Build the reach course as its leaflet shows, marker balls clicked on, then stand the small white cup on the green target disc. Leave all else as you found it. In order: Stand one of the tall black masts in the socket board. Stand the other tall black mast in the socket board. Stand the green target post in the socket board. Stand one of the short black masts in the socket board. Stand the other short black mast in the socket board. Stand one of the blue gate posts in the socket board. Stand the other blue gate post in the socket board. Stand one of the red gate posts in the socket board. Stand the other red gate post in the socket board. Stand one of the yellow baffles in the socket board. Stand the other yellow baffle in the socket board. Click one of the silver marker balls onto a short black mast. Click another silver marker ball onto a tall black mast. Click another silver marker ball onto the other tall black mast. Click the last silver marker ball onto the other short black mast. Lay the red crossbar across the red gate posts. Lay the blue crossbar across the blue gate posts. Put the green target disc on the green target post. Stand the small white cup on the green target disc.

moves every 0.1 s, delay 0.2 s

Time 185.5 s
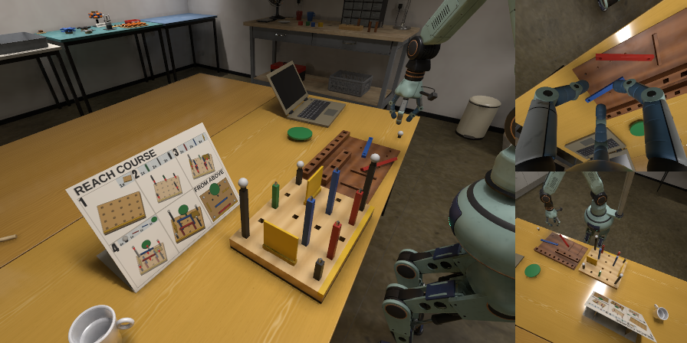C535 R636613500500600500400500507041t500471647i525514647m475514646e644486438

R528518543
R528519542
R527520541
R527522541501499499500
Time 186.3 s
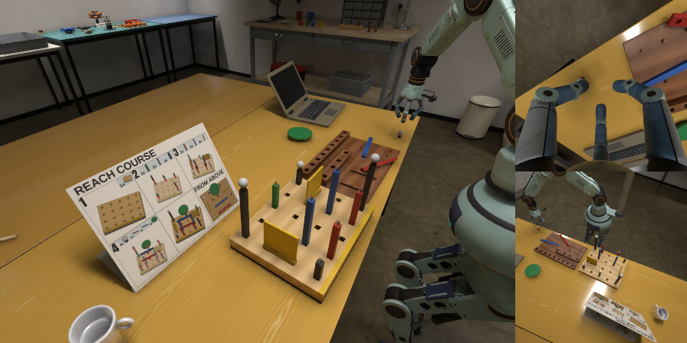C535 R660630536500600499400500505041t500471647i525514647m475514646e654509468

R515535523501499500500
R507531512
R502521504
R500510501
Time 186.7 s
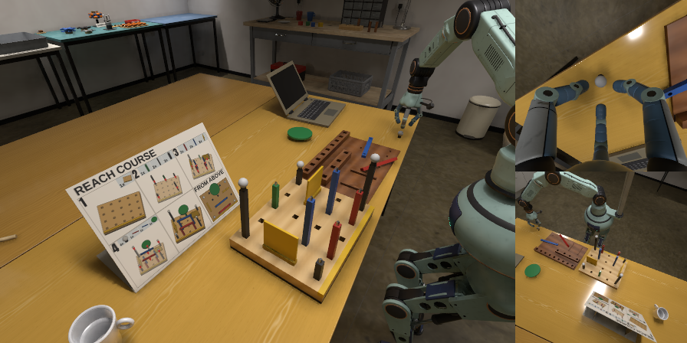C535 R668645548500600499400500504041t500471647i525514647m475514646e660528481

hold
hold
hold
hold
R499508498
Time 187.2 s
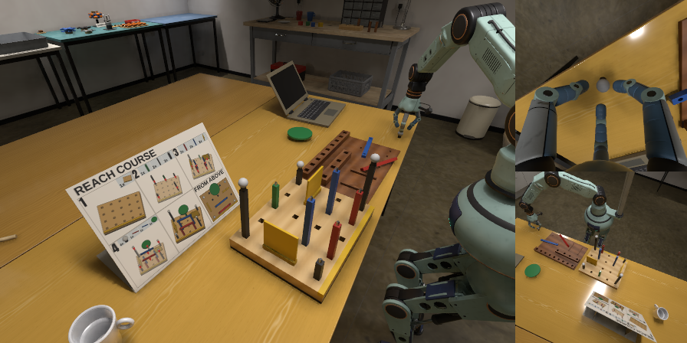C535 R668647548500600500400500504041t500471647i525514647m475514646e660529481

R499515497
R499517499
R499515500
R500510500
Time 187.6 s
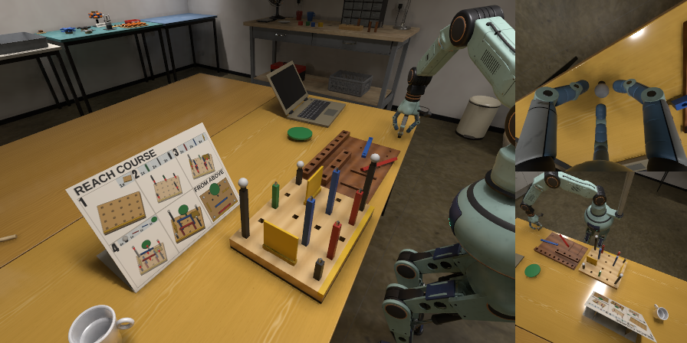C535 R668651548500600500400500504041t500471647i525514647m475514646e660531482

R500503500
hold
hold
Rt500506500i495497500m505497500
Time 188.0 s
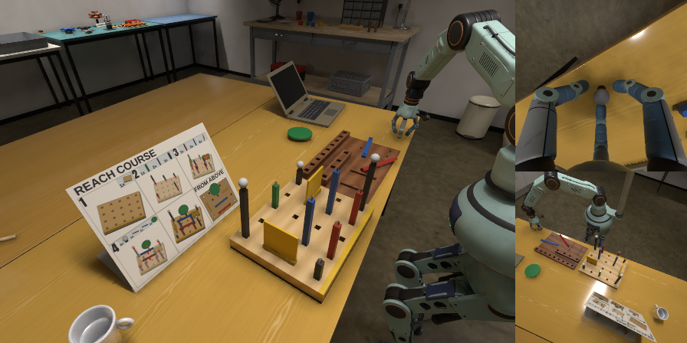C535 R668655547500600500400500504041t500471647i525514647m475514646e660534483

Rt500512500i490494500m510494500
Rt500512500i489494500m510494500
Rt500503499i496498499m504498499
Rt500507497i491495496m509495496
Rt500511495i486492493m514492493
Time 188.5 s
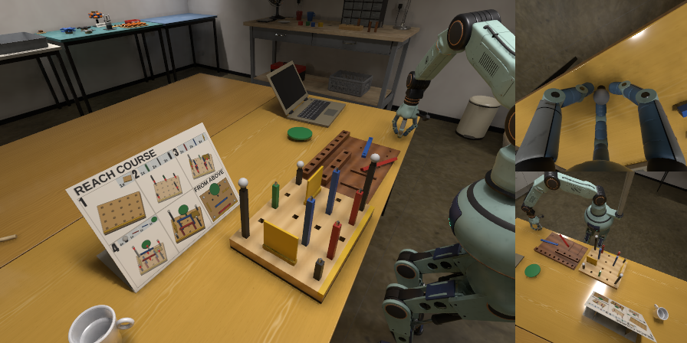C535 R668655547500600500400500504021t500482647i516509647m483509647e660534483

R500498500t500512495i485491492m515492492
R500489500
R498478498
R492466491
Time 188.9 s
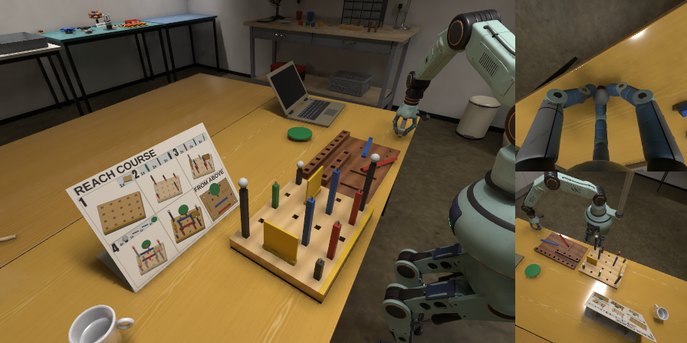C535 R668655547500600500400500504018t500483646i515508646m485508646e660533483

R483458482
R472459471499501500500
R464463462
R460470457
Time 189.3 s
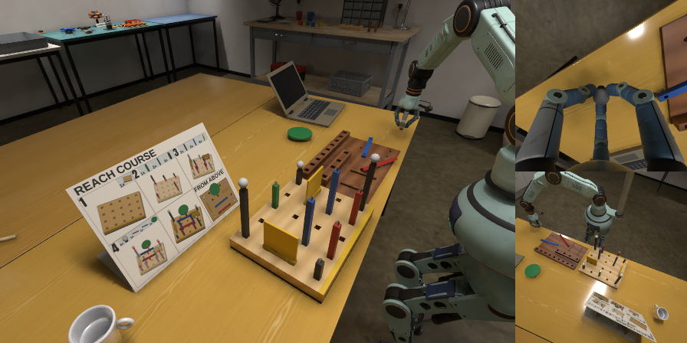C535 R664641544500600501400500504018t500483646i515508646m485508646e657521477

R457475454
R455479453499501500500
R454481452
R454483452
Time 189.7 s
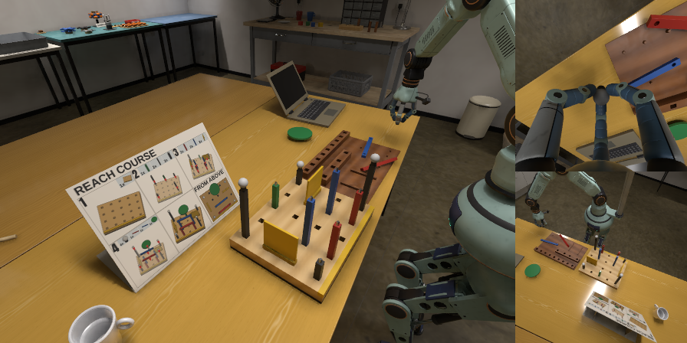C535 R645626523500600501400500505018t500483646i515508646m485508646e645500458

R455485452498501500500
R455487452
R454487450
R455487449499501501500
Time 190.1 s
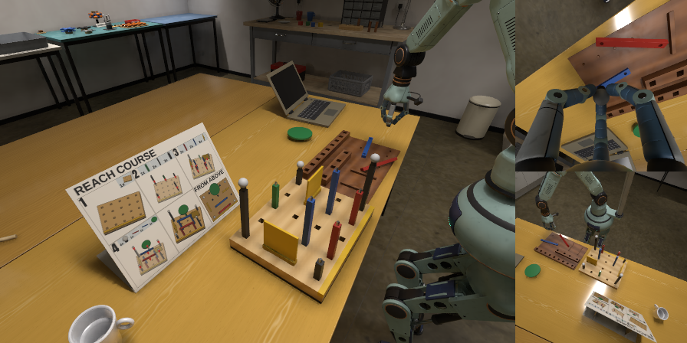C535 R628619504501600501400501506018t500483646i515508646m485508646e639492446

R457487449
R457487448i485493492
R458487447
R459487445498501501500
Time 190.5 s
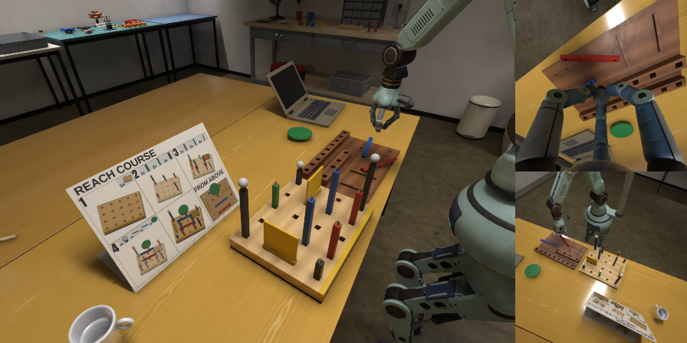C535 R609613482501600501400501507018t500483646i515508646m485508646e635485431

R460487446
R461487445
R462487444499501500500
R463486443
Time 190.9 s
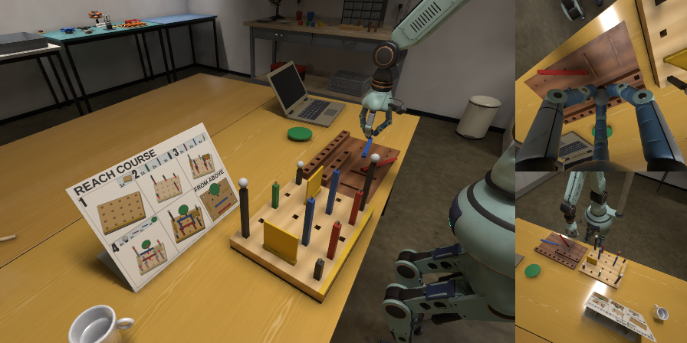C535 R591607458501600500400501508018t500484646i514509646m485508646e635481418

R464486443498501501500
R465487442
R466487440
R467487440
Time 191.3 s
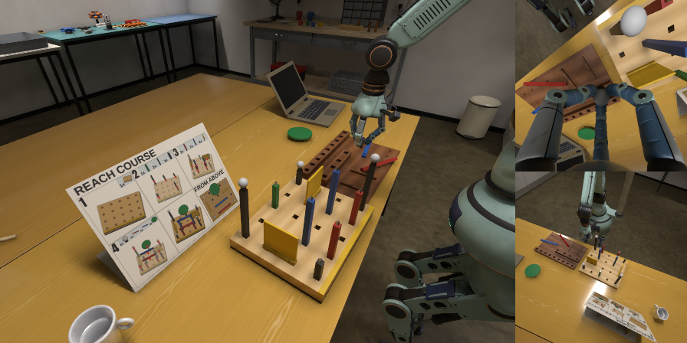C535 R576601434501600500400501509018t500484646i514509646m485508646e635479411

R469487440498501500500
R469488440
R469490440
R469495439499501500500
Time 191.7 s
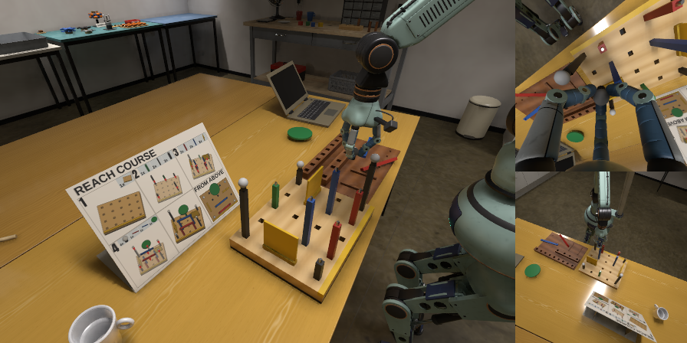C535 R561595405501600500401501510018t500484646i514509646m485508646e629480404

R470499439
R470506439
R470515440498501501500
R473529446
